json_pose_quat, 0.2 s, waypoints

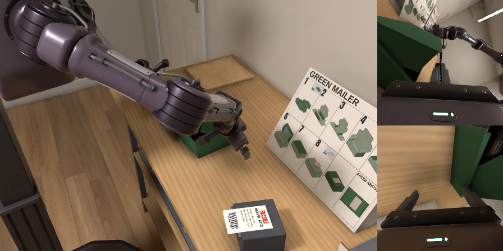R 555 -191 64, 42 32 -85, -3 94 34, 110. L 445 94 145, -3 -100 -3, -50 -1 86, 2. Base. Camera -25 -983 860, 37 72 -59, 86 -50 -6
{"right": {"position": [0.555, -0.191, 0.064], "rotation": [0.217, 0.025, 0.961, 0.172], "gripper": 0.110}, "left": {"position": [0.445, 0.094, 0.145], "rotation": [0.676, 0.689, -0.197, 0.171], "gripper": 0.002}, "base": [0.000, 0.000, 0.000]}

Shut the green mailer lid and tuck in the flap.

{"right": {"position": [0.555, -0.192, 0.057], "rotation": [0.214, 0.025, 0.964, 0.155]}, "left": {"position": [0.446, 0.095, 0.134], "rotation": [0.656, 0.674, -0.249, 0.230], "gripper": 0.000}}
